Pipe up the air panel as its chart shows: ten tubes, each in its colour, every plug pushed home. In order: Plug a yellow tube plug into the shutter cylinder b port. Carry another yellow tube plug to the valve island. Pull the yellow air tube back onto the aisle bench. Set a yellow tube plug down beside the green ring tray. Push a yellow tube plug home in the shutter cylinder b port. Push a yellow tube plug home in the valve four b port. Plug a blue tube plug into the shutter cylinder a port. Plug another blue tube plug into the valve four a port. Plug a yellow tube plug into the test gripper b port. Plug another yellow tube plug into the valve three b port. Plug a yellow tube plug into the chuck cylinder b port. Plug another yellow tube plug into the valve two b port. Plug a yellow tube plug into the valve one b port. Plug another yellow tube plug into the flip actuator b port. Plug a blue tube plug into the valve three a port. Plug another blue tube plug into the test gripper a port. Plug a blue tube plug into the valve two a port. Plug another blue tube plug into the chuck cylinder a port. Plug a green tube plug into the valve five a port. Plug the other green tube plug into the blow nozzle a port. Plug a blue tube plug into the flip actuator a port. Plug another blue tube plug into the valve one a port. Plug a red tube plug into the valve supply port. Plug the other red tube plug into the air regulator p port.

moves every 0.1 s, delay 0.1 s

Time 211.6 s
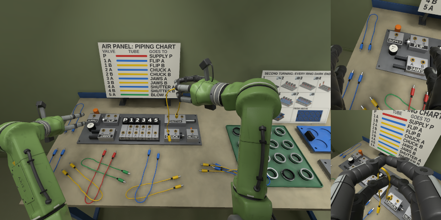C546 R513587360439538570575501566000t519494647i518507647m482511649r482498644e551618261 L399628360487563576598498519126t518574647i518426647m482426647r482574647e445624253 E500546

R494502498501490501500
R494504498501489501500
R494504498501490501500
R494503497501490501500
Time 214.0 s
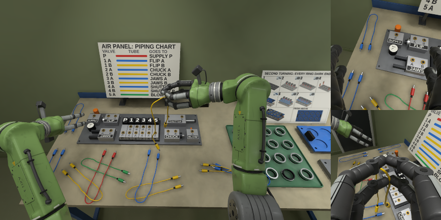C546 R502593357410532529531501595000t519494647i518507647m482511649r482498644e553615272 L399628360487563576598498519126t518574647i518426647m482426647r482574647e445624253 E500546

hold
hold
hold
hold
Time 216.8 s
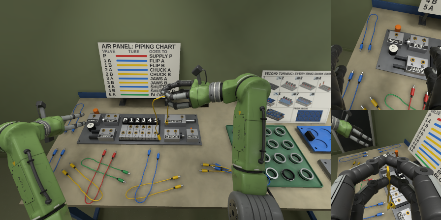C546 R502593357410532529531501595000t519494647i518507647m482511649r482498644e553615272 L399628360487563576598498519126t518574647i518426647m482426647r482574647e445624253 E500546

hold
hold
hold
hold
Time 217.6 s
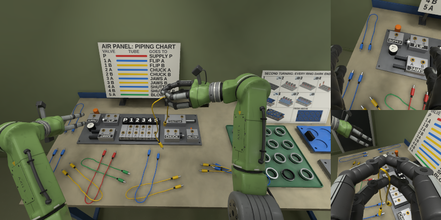C546 R502593357410532529531501595000t519494647i518507647m482511649r482498644e553615272 L399628360487563576598498519126t518574647i518426647m482426647r482574647e445624253 E500546

hold
hold
hold
hold
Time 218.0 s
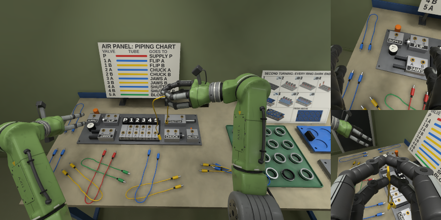C546 R502593357410532529531501595000t519494647i518507647m482511649r482498644e553615272 L399628360487563576598498519126t518574647i518426647m482426647r482574647e445624253 E500546

hold
hold
hold
hold
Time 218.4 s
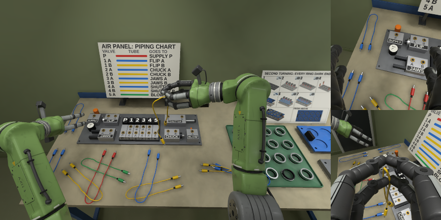C546 R502593357410532529531501595000t519494647i518507647m482511649r482498644e553615272 L399628360487563576598498519126t518574647i518426647m482426647r482574647e445624253 E500546

hold
hold
hold
hold
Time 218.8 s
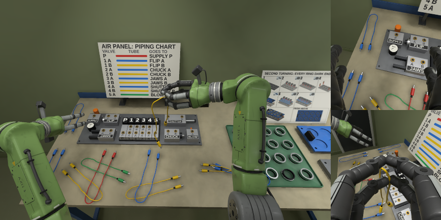C546 R502593357410532529531501595000t519494647i518507647m482511649r482498644e553615272 L399628360487563576598498519126t518574647i518426647m482426647r482574647e445624253 E500546

hold
hold
hold
hold
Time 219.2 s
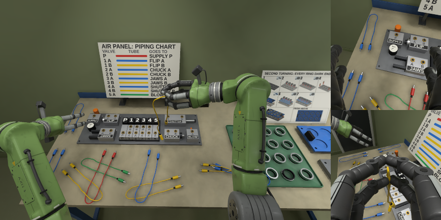C546 R502593357410532529531501595000t519494647i518507647m482511649r482498644e553615272 L399628360487563576598498519126t518574647i518426647m482426647r482574647e445624253 E500546

hold
hold
hold
hold
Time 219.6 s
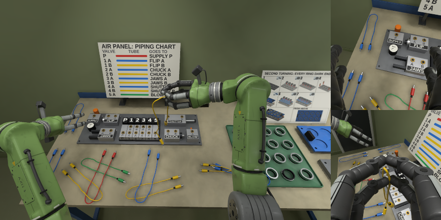C546 R502593357410532529531501595000t519494647i518507647m482511649r482498644e553615272 L399628360487563576598498519126t518574647i518426647m482426647r482574647e445624253 E500546

hold
hold
hold
hold
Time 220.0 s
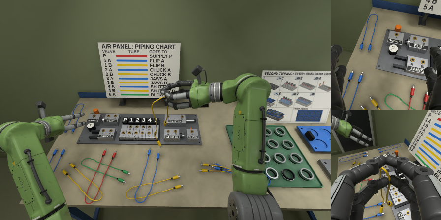C546 R502593357410532529531501595000t519494647i518507647m482511649r482498644e553615272 L399628360487563576598498519126t518574647i518426647m482426647r482574647e445624253 E500546

hold
hold
hold
hold
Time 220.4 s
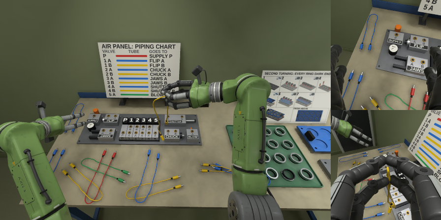C546 R502593357410532529531501595000t519494647i518507647m482511649r482498644e553615272 L399628360487563576598498519126t518574647i518426647m482426647r482574647e445624253 E500546

hold
hold
hold
hold
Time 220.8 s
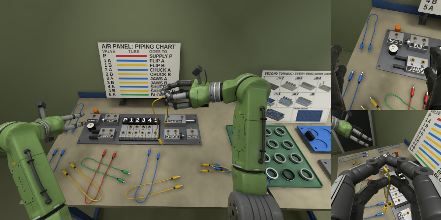C546 R502593357410532529531501595000t519494647i518507647m482511649r482498644e553615272 L399628360487563576598498519126t518574647i518426647m482426647r482574647e445624253 E500546

hold
hold
hold
hold
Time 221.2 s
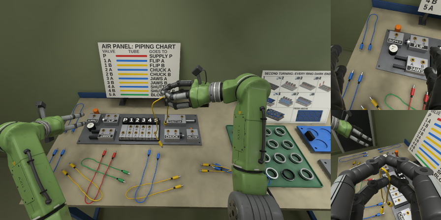C546 R502593357410532529531501595000t519494647i518507647m482511649r482498644e553615272 L399628360487563576598498519126t518574647i518426647m482426647r482574647e445624253 E500546

hold
hold
hold
hold
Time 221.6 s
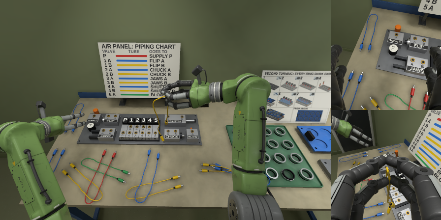C546 R502593357410532529531501595000t519494647i518507647m482511649r482498644e553615272 L399628360487563576598498519126t518574647i518426647m482426647r482574647e445624253 E500546

hold
hold
hold
hold
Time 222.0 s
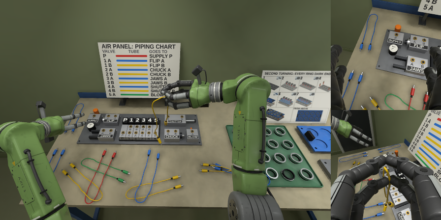C546 R502593357410532529531501595000t519494647i518507647m482511649r482498644e553615272 L399628360487563576598498519126t518574647i518426647m482426647r482574647e445624253 E500546

hold
hold
hold
hold
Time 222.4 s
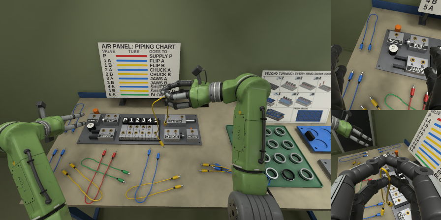C546 R502593357410532529531501595000t519494647i518507647m482511649r482498644e553615272 L399628360487563576598498519126t518574647i518426647m482426647r482574647e445624253 E500546

hold
hold
hold
hold
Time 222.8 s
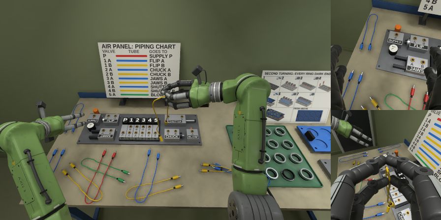C546 R502593357410532529531501595000t519494647i518507647m482511649r482498644e553615272 L399628360487563576598498519126t518574647i518426647m482426647r482574647e445624253 E500546

hold
hold
hold
hold
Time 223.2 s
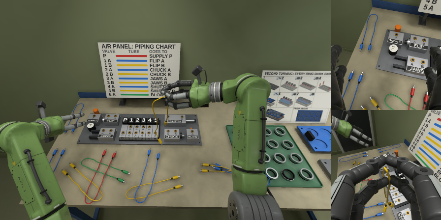C546 R502593357410532529531501595000t519494647i518507647m482511649r482498644e553615272 L399628360487563576598498519126t518574647i518426647m482426647r482574647e445624253 E500546

hold
hold
hold
hold
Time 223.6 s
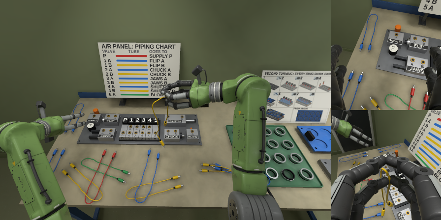C546 R502593357410532529531501595000t519494647i518507647m482511649r482498644e553615272 L399628360487563576598498519126t518574647i518426647m482426647r482574647e445624253 E500546

hold
hold
hold
hold
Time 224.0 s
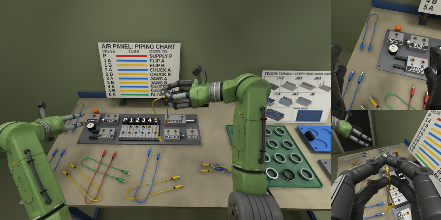C546 R502593357410532529531501595000t519494647i518507647m482511649r482498644e553615272 L399628360487563576598498519126t518574647i518426647m482426647r482574647e445624253 E500546

hold
hold
hold
hold
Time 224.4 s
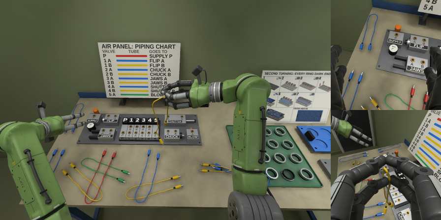C546 R502593357410532529531501595000t519494647i518507647m482511649r482498644e553615272 L399628360487563576598498519126t518574647i518426647m482426647r482574647e445624253 E500546

hold
hold
hold
hold
